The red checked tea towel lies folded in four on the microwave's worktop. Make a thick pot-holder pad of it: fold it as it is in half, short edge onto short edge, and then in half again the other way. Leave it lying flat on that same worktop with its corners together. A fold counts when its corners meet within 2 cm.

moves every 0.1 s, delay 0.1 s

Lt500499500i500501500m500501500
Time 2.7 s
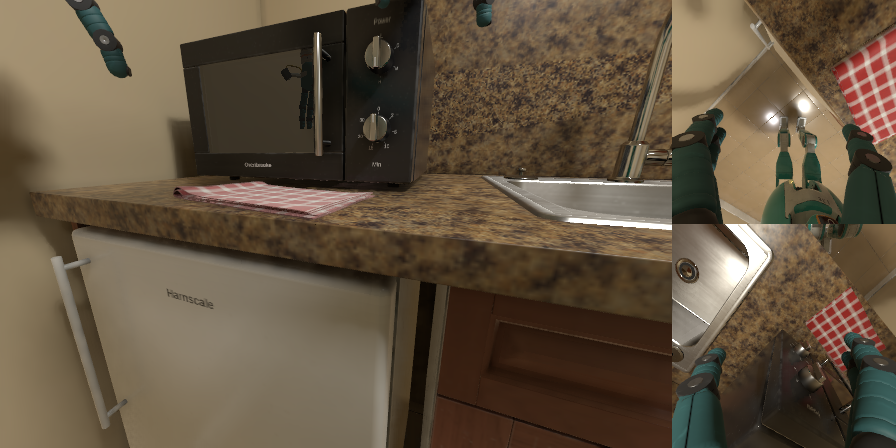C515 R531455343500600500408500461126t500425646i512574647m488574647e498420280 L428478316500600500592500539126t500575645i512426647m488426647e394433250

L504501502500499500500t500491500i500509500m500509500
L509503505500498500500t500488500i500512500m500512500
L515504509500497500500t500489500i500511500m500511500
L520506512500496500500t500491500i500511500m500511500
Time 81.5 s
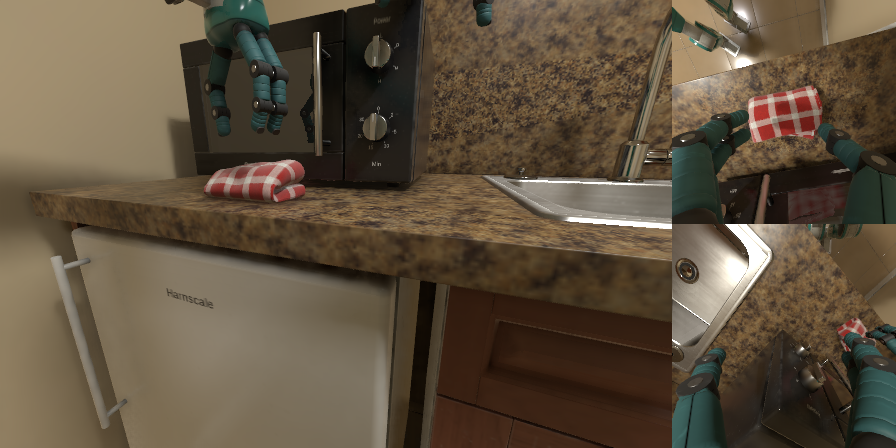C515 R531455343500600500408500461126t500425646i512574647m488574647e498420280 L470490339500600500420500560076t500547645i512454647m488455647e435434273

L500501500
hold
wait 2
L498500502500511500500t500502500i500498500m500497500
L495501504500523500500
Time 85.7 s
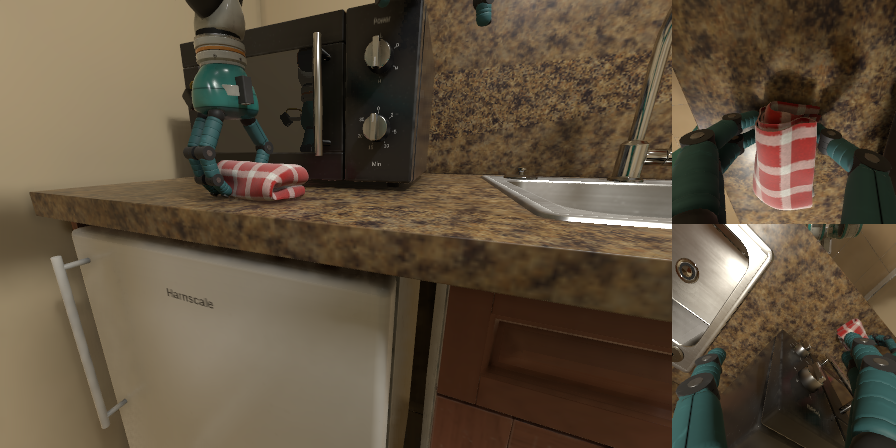C515 R531455343500600500408500461126t500425646i512574647m488574647e498420280 L465510347503600506551494586052t500536645i512467646m488467646e428450277

Li500502500
L500498500t500501501i500498500m500498501
L500494500t500507501i500491500m500491501
L500493500500499500500t500511500i500487500m500487500
L500493500t500511500i500488500m500488500
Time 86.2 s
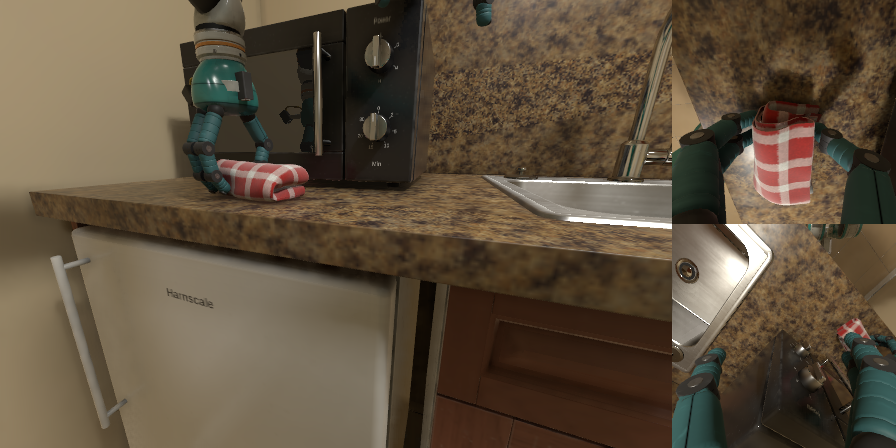C515 R531455343500600500408500461126t500425646i512574647m488574647e498420280 L465508347503600505551494586060t500540646i512463647m488463647e429449277

L500491500t500507500
L500488500t500503500
L500482500498500501500
L500478501496499502500
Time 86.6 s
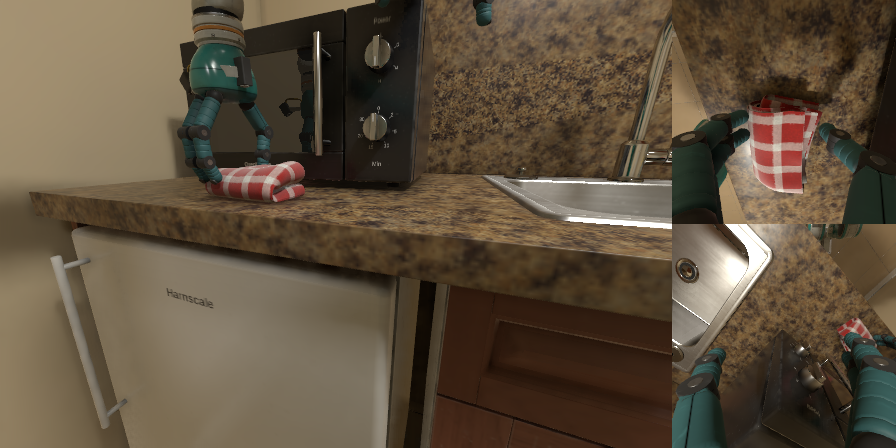C515 R531455343500600500408500461126t500425646i512574647m488574647e498420280 L465504347503600505551494586078t500548646i512453647m488453647e429447277

L501478501496491502500
L501482500497481502500
L501488499498474501500
L502492498499470501500
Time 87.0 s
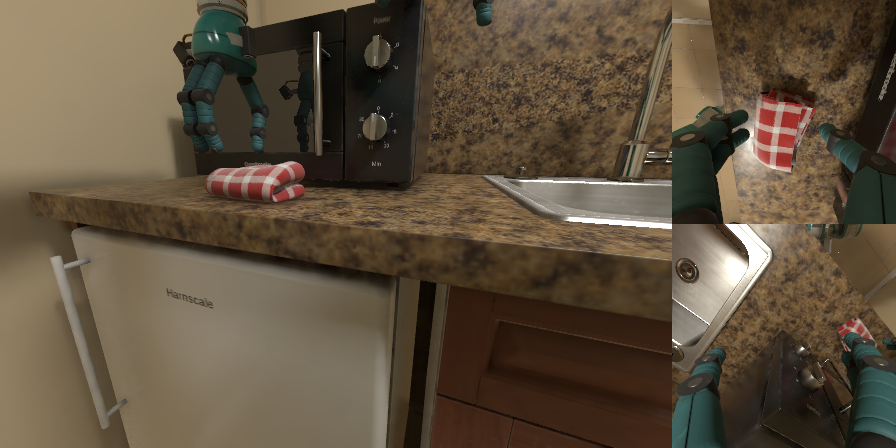C515 R531455343500600500408500461126t500425646i512574647m488574647e498420280 L465495347500600500534500594078t500548645i512453647m488453647e437445277

L502494497500468501500
L503495496500469500500e499491497
L503495496500469500500
L504496495500468500500
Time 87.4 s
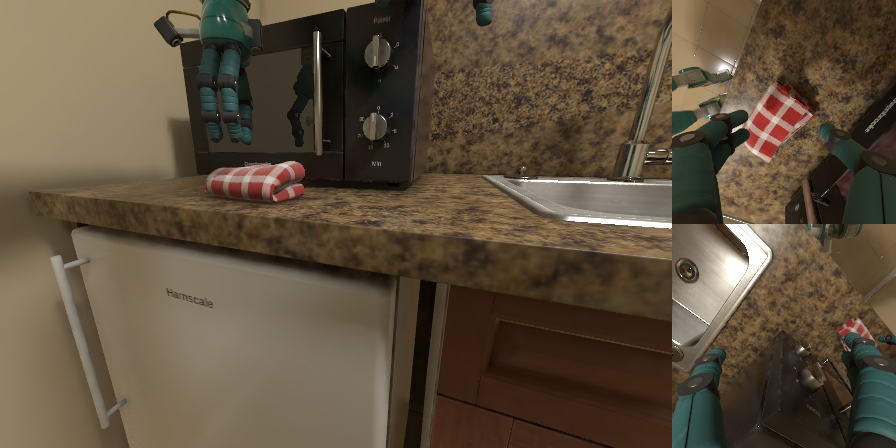C515 R531455343500600500408500461126t500425646i512574647m488574647e498420280 L466492345500600500487500599078t500548645i512453647m488453647e438442277

L506497494500468500500
L506498493500469500500
L506499493500469500500
L506499493500470500500
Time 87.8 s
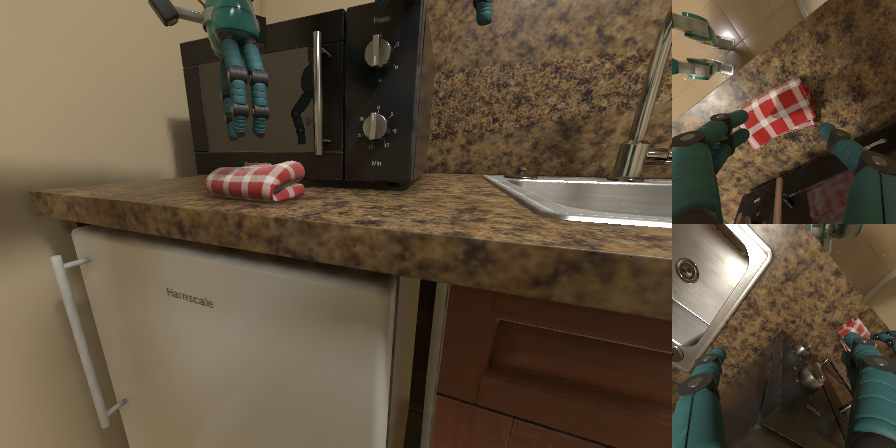C515 R531455343500600500408500461126t500425646i512574647m488574647e498420280 L468491343500600500443500582078t500548645i512453647m488453647e437438275

L507499493500474500500
L505499494500480500500
L502500497500489500500
L501500499500496500500
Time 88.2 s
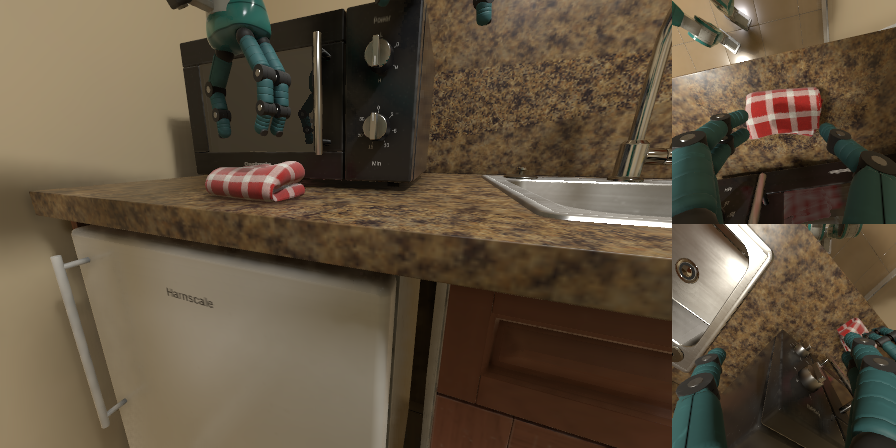C515 R531455343500600500408500461126t500425646i512574647m488574647e498420280 L471491340500600500419500558078t500548645i512453647m488453647e435436274

hold
hold
L499510498499498500500
L497519496499495500500
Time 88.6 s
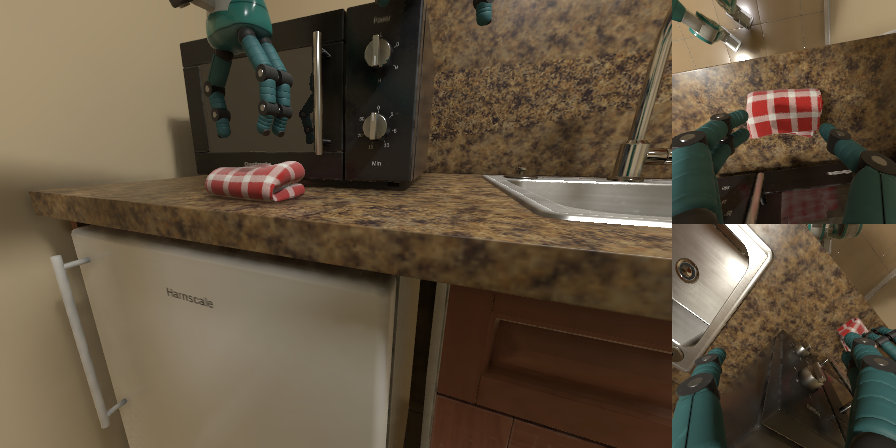C515 R531455343500600500408500461126t500425646i512574647m488574647e498420280 L471491340500600500417500556078t500548645i512453647m488453647e435435274

L496524495500493500500
L497523495500493500500
L499519498500498500500
L501514502500504500500
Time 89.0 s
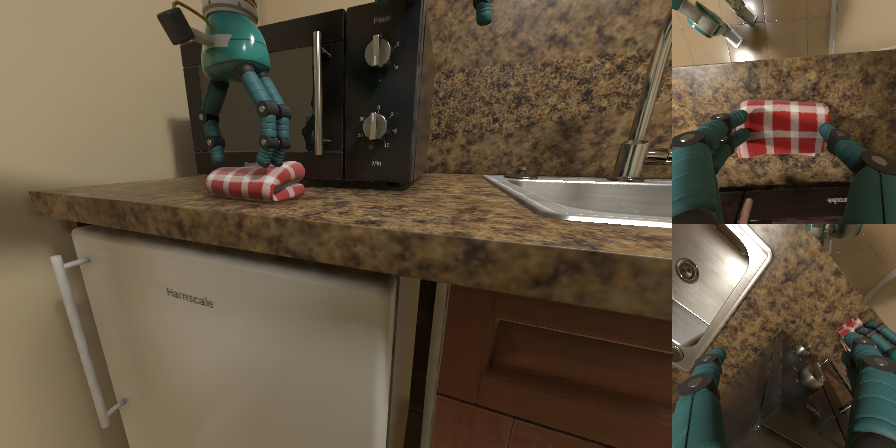C515 R531455343500600500408500461126t500425646i512574647m488574647e498420280 L470501338500600500413500549078t500548645i512453647m488453647e431438274

L503513505500508500500
L503512505500508500500
L502513504500506500500
L501516503
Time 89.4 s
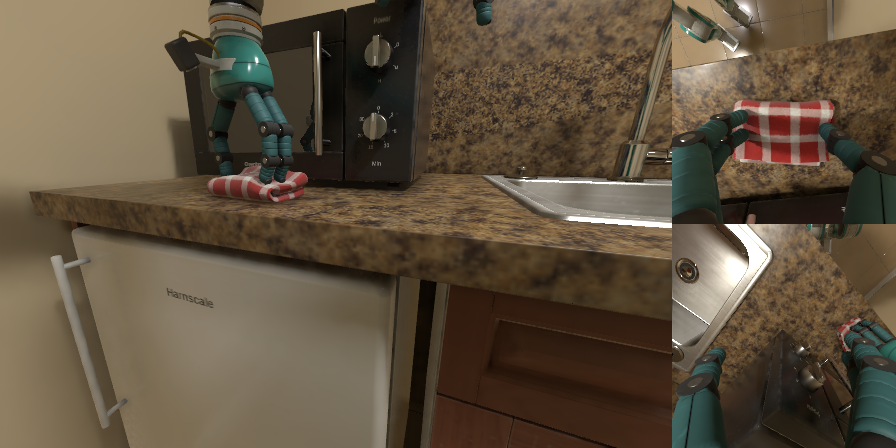C515 R531455343500600500408500461126t500425646i512574647m488574647e498420280 L471505340500600500418500557078t500548645i512453647m488453647e432441276

L499516502500501500500
L499515500
L499514500
hold
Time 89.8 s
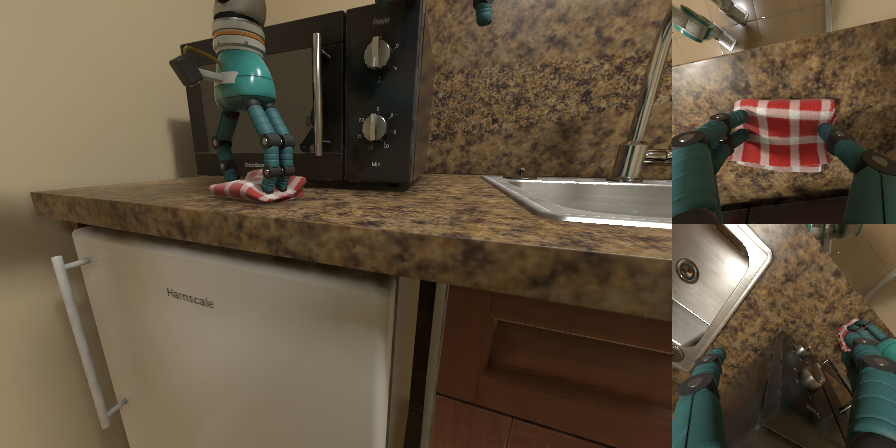C515 R531455343500600500408500461126t500425646i512574647m488574647e498420281 L471508341500600501419499559077t500547645i512453646m488453646e432443276

Lt500503501
L499511500
L499501501
L500490503t500503502
L503485507499501500500t500503501
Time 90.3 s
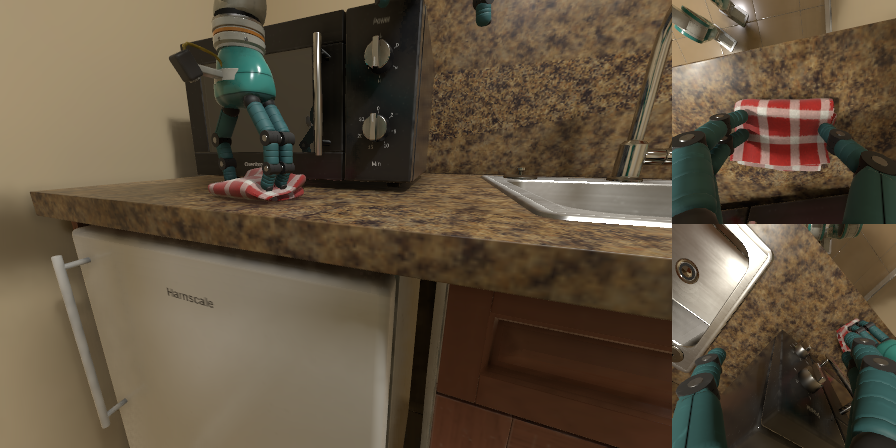C515 R531455343500600500408500461126t500425646i512574647m488574647e498420281 L471506341499600501419499559078t500548645i512453646m488453646e433443276

L506485509t500502501m500501500
L507499508500502499500
L505513506500502499500t500499499
L502519504t500498499
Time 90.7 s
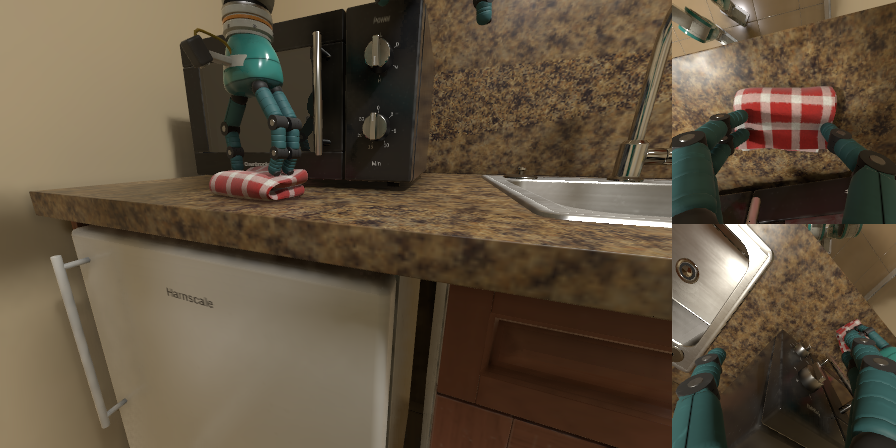C515 R531454343500600500408500461126t500425646i512574647m488574647e498420280 L473504344500600500421500561080t500550646i512453646m488453647e438443277

L501518503500501500500
L501515501t500499500
L500514500m500500501
L500514501
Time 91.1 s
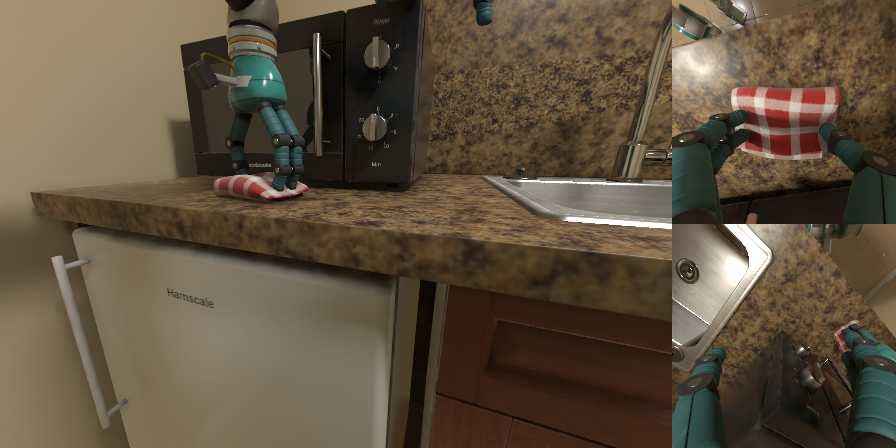C514 R531455343500600500408500461126t500425646i512574647m488574647e498420281 L474508345500600501421499561078t500548645i512453646m488453646e439446279

Lm500500501
Li500501501
hold
Li500502501
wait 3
L500501500i500502501
L500487500t500501502
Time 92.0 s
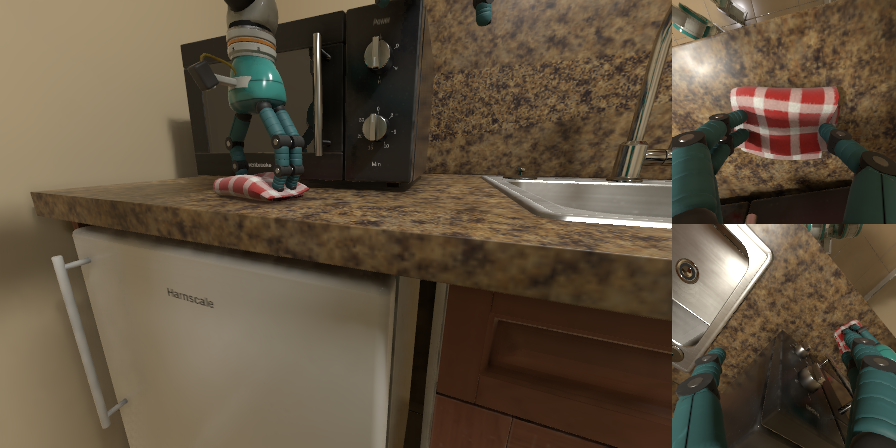C514 R531455343500600500408500461126t500425646i512574647m488574647e498420281 L474508345500600501421500561078t500548645i512452646m488453646e439447279

L500470500499501500500
L498456497500502500500t500500501m500501500
L493454489500503500500t500497500i500501500
L487458480500503500500t500494499i500503500m500504500e479467484
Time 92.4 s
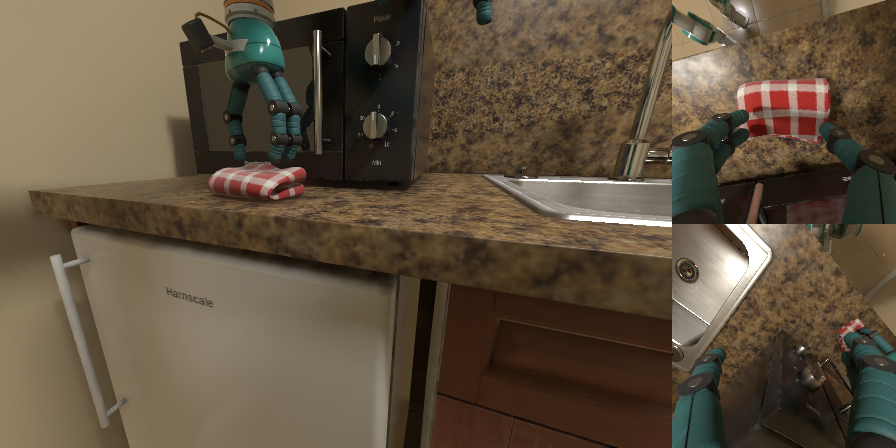C515 R531454343500600500408500461126t500425646i512574647m488574647e498420280 L473496344500600500422500563078t500549647i512454647m488453647e441441277

L482465472500503500500t500500499i500499500m500500499
L479470467500503500500i500499499
L480479469500503500500m500498500
L484485475499502500500
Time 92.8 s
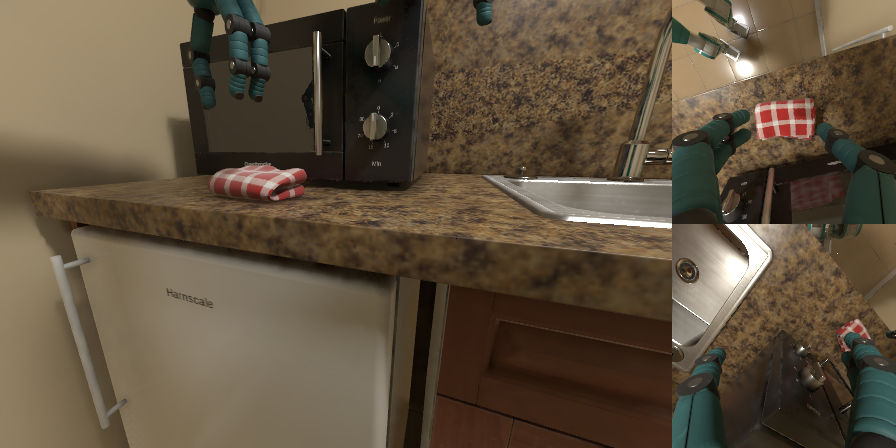C515 R531455343500600500408500461126t500425646i512574647m488574647e498420280 L466480333500600500425500566075t500547646i512454647m488454646e428428269

L491493486i500499500
hold
L500500500
hold
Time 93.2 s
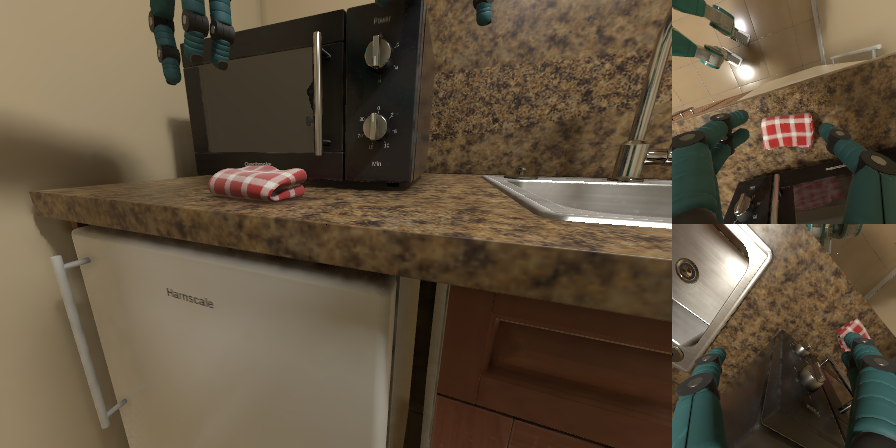C515 R531455343500600500408500461126t500425646i512574647m488574647e498420280 L462476326500600500426500568078t500548646i512453647m488453647e421424264

hold
hold
hold
hold
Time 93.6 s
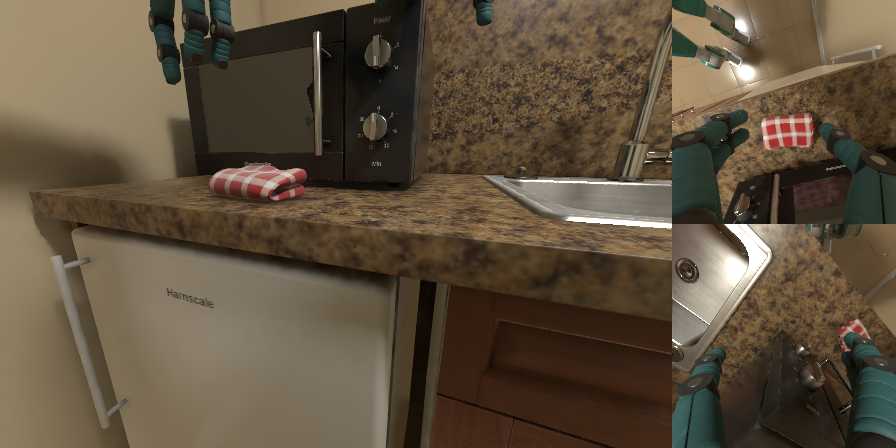C515 R531455343500600500408500461126t500425646i512574647m488574647e498420280 L462476326500600500426500568078t500548646i512453647m488453647e421424264

hold
hold
hold
hold
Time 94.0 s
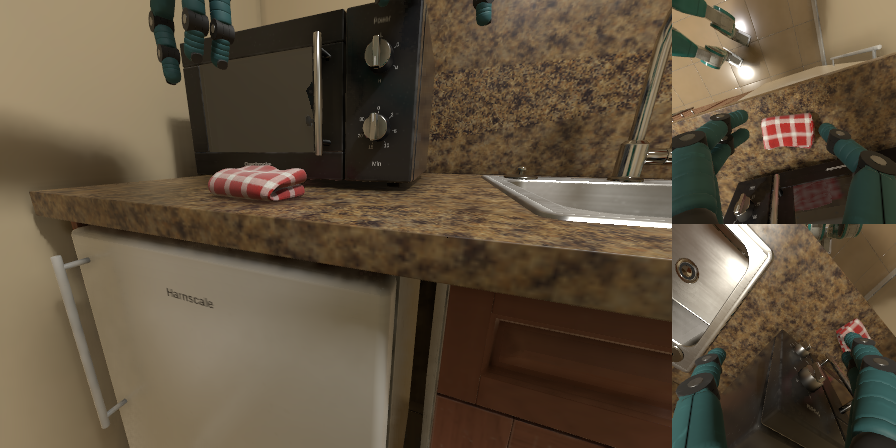C515 R531455343500600500408500461126t500425646i512574647m488574647e498420280 L462476326500600500426500568078t500548646i512453647m488453647e421424264

done
